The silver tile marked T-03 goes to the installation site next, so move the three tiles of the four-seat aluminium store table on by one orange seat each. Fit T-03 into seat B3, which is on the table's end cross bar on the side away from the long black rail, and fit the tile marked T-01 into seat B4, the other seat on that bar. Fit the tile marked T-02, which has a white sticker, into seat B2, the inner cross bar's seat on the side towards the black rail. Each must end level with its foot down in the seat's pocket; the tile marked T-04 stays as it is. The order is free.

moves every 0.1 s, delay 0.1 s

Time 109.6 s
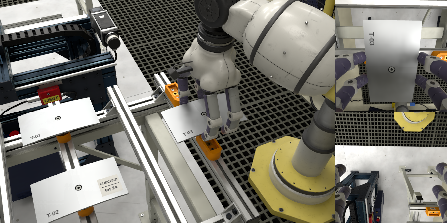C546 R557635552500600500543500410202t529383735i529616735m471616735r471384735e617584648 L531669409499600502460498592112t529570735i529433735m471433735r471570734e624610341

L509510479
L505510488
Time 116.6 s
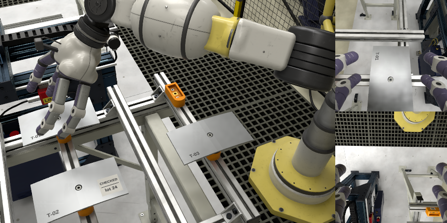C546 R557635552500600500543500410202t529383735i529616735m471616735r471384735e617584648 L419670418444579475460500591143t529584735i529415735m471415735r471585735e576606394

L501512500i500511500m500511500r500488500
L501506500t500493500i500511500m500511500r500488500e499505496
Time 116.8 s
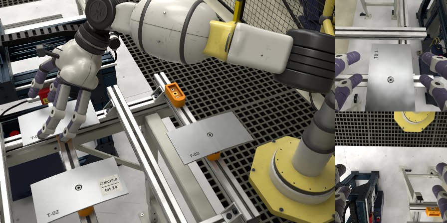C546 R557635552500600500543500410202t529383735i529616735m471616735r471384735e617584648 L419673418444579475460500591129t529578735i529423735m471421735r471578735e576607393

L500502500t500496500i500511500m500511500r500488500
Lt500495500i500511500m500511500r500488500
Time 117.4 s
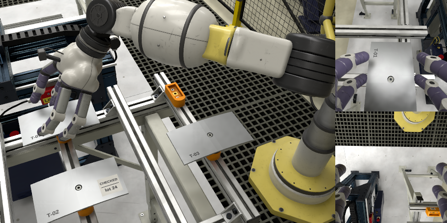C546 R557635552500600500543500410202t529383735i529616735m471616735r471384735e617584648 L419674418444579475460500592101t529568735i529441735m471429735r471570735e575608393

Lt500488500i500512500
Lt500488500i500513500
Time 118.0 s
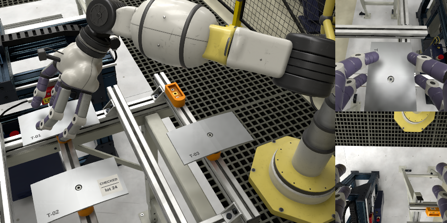C546 R557635552500600500543500410202t529383735i529616735m471616735r471384735e617584648 L419674418444579475460500592059t529545735i529460735m471428735r471571735e575608393

Lt500497498i500512497m500512499r500488499
Lt500492496i500520493m500523498r500477498
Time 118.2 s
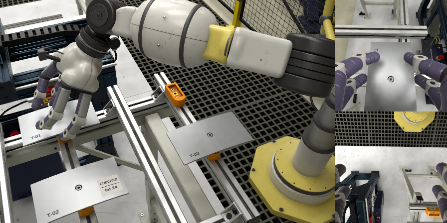C546 R557635552500600500543500410202t529383735i529616735m471616735r471384735e617584648 L419674418444579475460500592054t529542734i529463735m471429735r471570735e575608393

Lt500483495i500526491m500531496r500469496
Lt500487496
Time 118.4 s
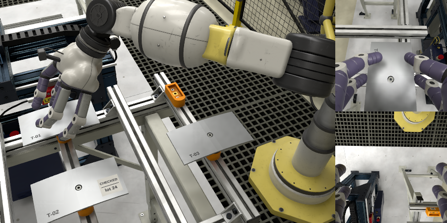C546 R557635552500600500543500410202t529383735i529616735m471616735r471384735e617584648 L419674418444579475460500592027t529533731i529480729m471431735r471568734e575608393

Li500509497
Lt500499500
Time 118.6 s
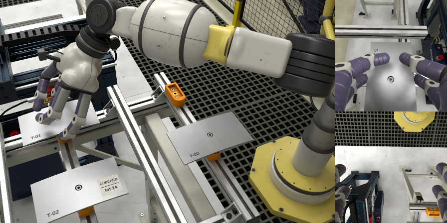C546 R557635552500600500543500410202t529383735i529616735m471616735r471384735e617584648 L419674418444579475460500592012t529527729i529489726m471431735r471568734e575608392

Li500499500
Li500499500
hold
Li500500501
hold
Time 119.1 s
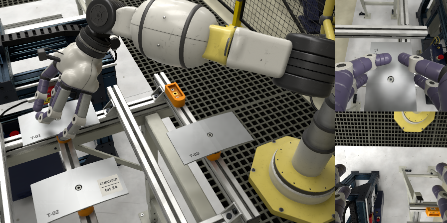C546 R557635552500600500543500410202t529383735i529616735m471616735r471384735e617584648 L419674418444579475460500592013t529527729i529488727m471431735r471568734e575608392

hold
L500495500
L500490500
L501482501
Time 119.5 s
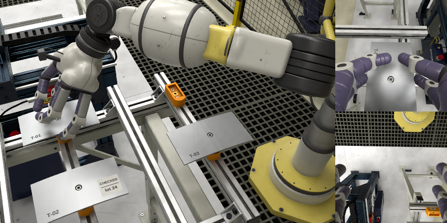C546 R557635552500600500543500410202t529383735i529616735m471616735r471384735e617584648 L419673418444579475460500592013t529527729i529488727m471431735r471568734e575607393

L505476502
L514478507
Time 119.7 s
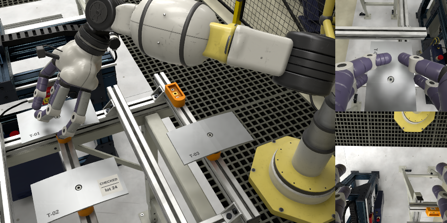C546 R557635552500600500543500410202t529383735i529616735m471616735r471384735e617584648 L420669418444579475460500592013t529527730i529488727m471431735r471568734e576605393

L525484511
L535490515e519485484
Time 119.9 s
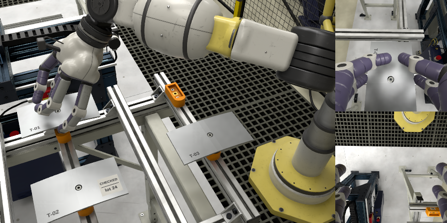C546 R557635552500600500543500410202t529383735i529616735m471616735r471384735e617584648 L423665420443579475460500592013t529527730i529488727m471431735r471568734e580602391

L542494518e521486481
L546498520e521486482
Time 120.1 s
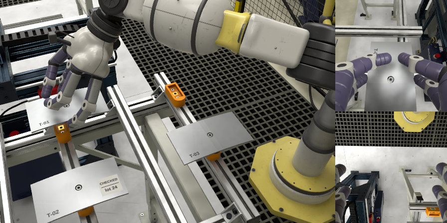C546 R557635552500600500543500410202t529383735i529616735m471616735r471384735e617584648 L431663423443578475460500592013t529527730i529488727m471431735r471568734e585599387

L549499521e521486484
L550499522e520487486
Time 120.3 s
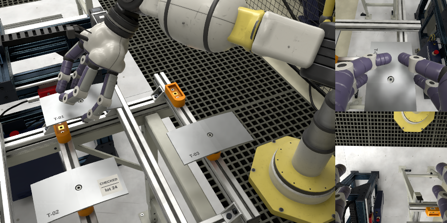C546 R557635552500600500543500410202t529383735i529616735m471616735r471384735e617584648 L442663428442577475460500592013t529527730i529488727m471431735r471568734e590595382

L549499522e518488489
L548500521e516489491
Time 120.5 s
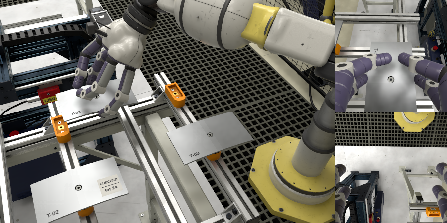C546 R557635552500600500543500410202t529383735i529616735m471616735r471384735e617584648 L453663433441577475460499592013t529527730i529488727m471431735r471568734e595593379

L547500520e515490493
L548499521e514490495
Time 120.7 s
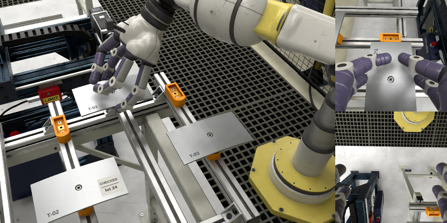C546 R557635552500600500543500410202t529383735i529616735m471616735r471384735e617584648 L463663437441577475460499592013t529527730i529488727m471431735r471568734e599590376

L547499521e514490496
L547499521e513490498
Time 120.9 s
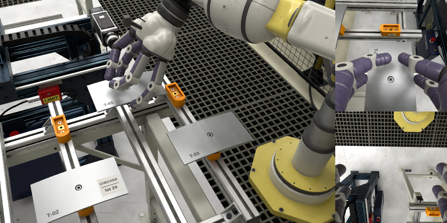C546 R557635552500600500543500410202t529383735i529616735m471616735r471384735e617584648 L474663442442577475460499592013t529527730i529488727m471431735r471568734e603588375

L546499520e511490499
L543500519e510490501
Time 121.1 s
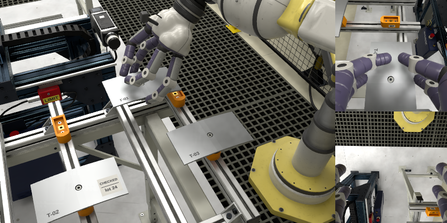C546 R557635552500600500543500410202t529383735i529616735m471616735r471384735e617584648 L487663447442577475460499592013t529527730i529488727m471431735r471568734e606586374

L539502518e508491502
L533504515e506493503
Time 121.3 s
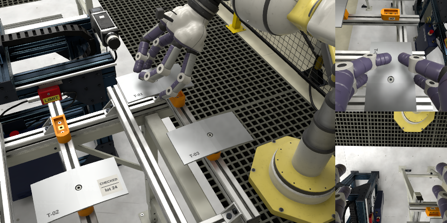C546 R557635552500600500543500410202t529383735i529616735m471616735r471384735e617584648 L494663451442577475460499592013t529527730i529488727m471431735r471568734e608584374

L526505512e504495503
L520508509
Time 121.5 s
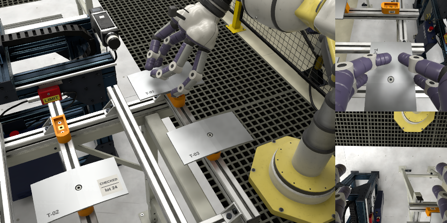C546 R557635552500600500543500410202t529383735i529616735m471616735r471384735e617584648 L500664454442578475460499592013t529527730i529488727m471431735r471568734e609583374

L513510506
L506510503e494505498
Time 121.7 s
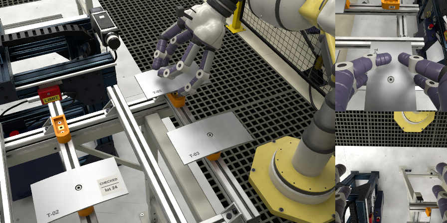C546 R557635552500600500543500410202t529383735i529616735m471616735r471384735e617584648 L504667455442578475460500592013t529527730i529488727m471431735r471568734e609582375

L502508501e492510496
Le495507497
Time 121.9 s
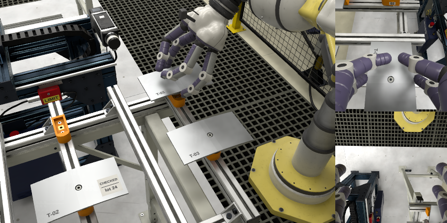C546 R557635552500600500543500410202t529383735i529616735m471616735r471384735e617584648 L505669456443578475460500592013t529527730i529488727m471431735r471568734e608584374

L500500500
hold
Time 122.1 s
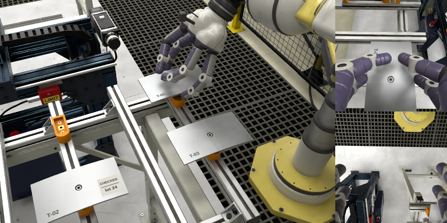C546 R557635552500600500543500410202t529383735i529616735m471616735r471384735e617584648 L505670456443579475460500592013t529527730i529488727m471431735r471568734e607585373

hold
hold
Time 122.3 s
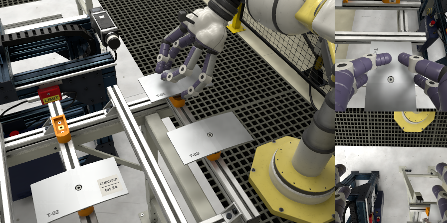C546 R557635552500600500543500410202t529383735i529616735m471616735r471384735e617584648 L505669456444579475460500592013t529527730i529488727m471431735r471568734e607585374

hold
hold
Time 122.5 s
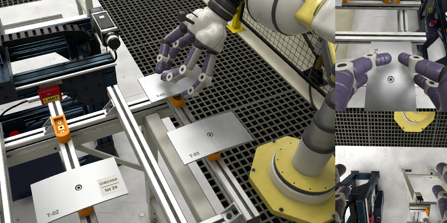C546 R557635552500600500543500410202t529383735i529616735m471616735r471384735e617584648 L505670456444579475460500592013t529527730i529488727m471431735r471568734e607585374

L501499500
hold
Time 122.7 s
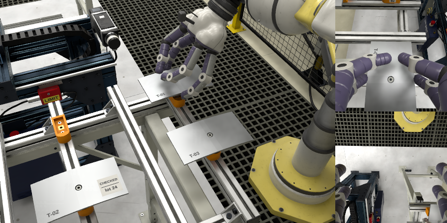C546 R557635552500600500543500410202t529383735i529616735m471616735r471384735e617584648 L505670456444579475460500592013t529527730i529488727m471431735r471568734e607585373

hold
hold
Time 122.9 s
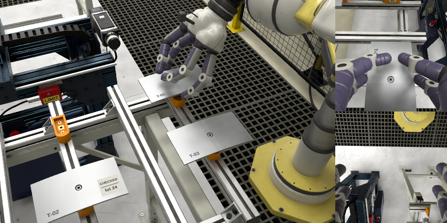C546 R557635552500600500543500410202t529383735i529616735m471616735r471384735e617584648 L505670456444579475460500592013t529527730i529488727m471431735r471568734e607585373

hold
hold
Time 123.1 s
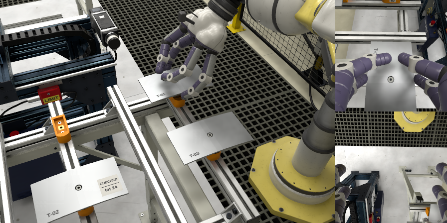C546 R557635552500600500543500410202t529383735i529616735m471616735r471384735e617584648 L505670456444579475460500592013t529527730i529488727m471431735r471568734e607585373

hold
hold
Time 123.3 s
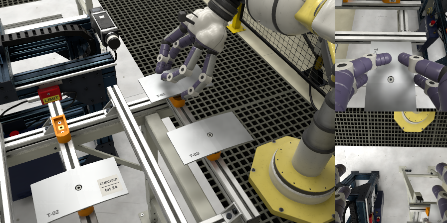C546 R557635552500600500543500410202t529383735i529616735m471616735r471384735e617584648 L505670456444579475460500592013t529527730i529488727m471431735r471568734e607585373

hold
L500500500501500498500
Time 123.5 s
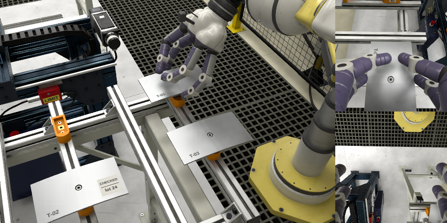C546 R557635552500600500543500410202t529383735i529616735m471616735r471384735e617584648 L505670456444579475460500592013t529527730i529488727m471431735r471568734e607585373

L499501500
L499501500
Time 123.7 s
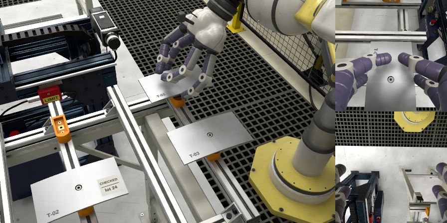C546 R557635552500600500543500410202t529383735i529616735m471616735r471384735e617584648 L505671456445580476460500592013t529527730i529488727m471431735r471568734e607585373

L500501500
L501501500
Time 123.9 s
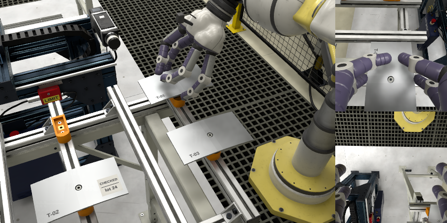C546 R557635552500600500543500410202t529383735i529616735m471616735r471384735e617584648 L505671456445580476460500592013t529527730i529488727m471431735r471568734e607586373

L501502500
L501502500
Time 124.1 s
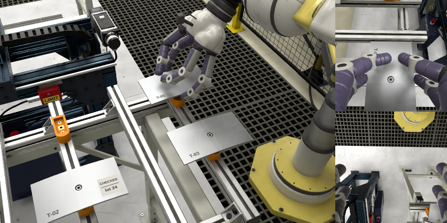C546 R557635552500600500543500410202t529383735i529616735m471616735r471384735e617584648 L505672456445580476460500592013t529527730i529488727m471431735r471568734e607586373

L501501501
L500501501
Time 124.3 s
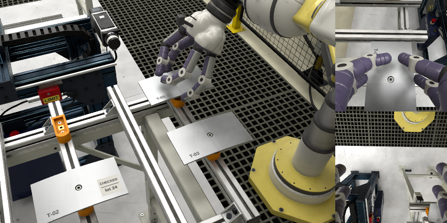C546 R557635552500600500543500410202t529383735i529616735m471616735r471384735e617584648 L505672456445580476460500592013t529527730i529488727m471431735r471568734e606586373

L500502500
L500503500
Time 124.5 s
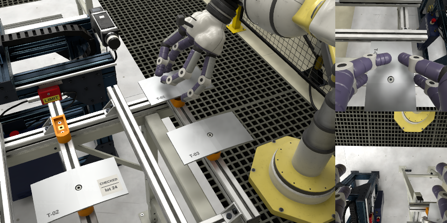C546 R557635552500600500543500410202t529383735i529616735m471616735r471384735e617584648 L505673456445580476460500592013t529527730i529488727m471431735r471568734e606586373

L501504500
L501504500
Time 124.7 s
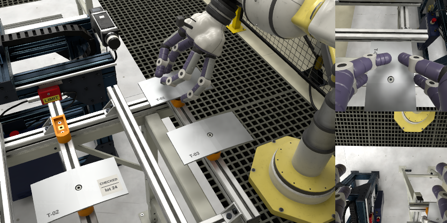C546 R557635552500600500543500410202t529383735i529616735m471616735r471384735e617584648 L505674456445580476460500592013t529527730i529488727m471431735r471568734e606586373

L501504500
hold
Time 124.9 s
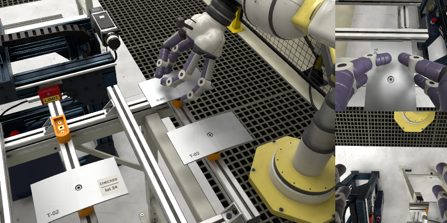C546 R557635552500600500543500410202t529383735i529616735m471616735r471384735e617584648 L505674456445580476460500592013t529527730i529488727m471431734r471568734e606586373

L500500500500500500500
hold
hold
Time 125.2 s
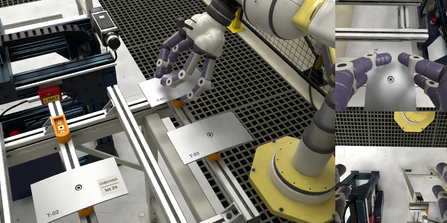C546 R557635552500600500543500410202t529383735i529616735m471616735r471384735e617584648 L505674456445580476460500592013t529527730i529488727m471431734r471568734e606586373

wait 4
L501501500500500499500
Lt500512503i500485505m500520499r500480499
Lt500538506i500454510m500500501r500501501
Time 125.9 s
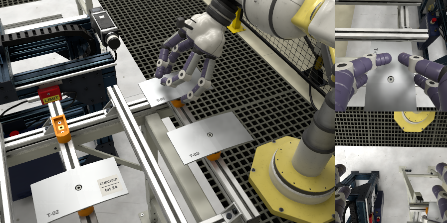C546 R557635552500600500543500410202t529383735i529616735m471616735r471384735e617584648 L505674456445580476460500592013t529527730i529488727m471431734r471568734e606586374

L500500500t500547504i500433508m500484500r500517500
Lt500540502m500481500r500520500
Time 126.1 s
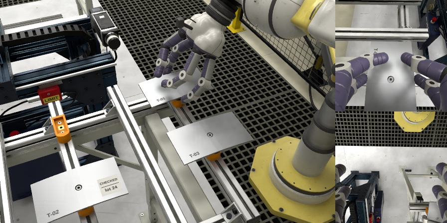C546 R557635552500600500543500410202t529383735i529616735m471616735r471384735e617584648 L505674456445580476460500592064t529551735i529462735m471430735r471570735e606586374

L500499500t500527499i500463498m500481499r500519499
L500493500m500492500r500508500
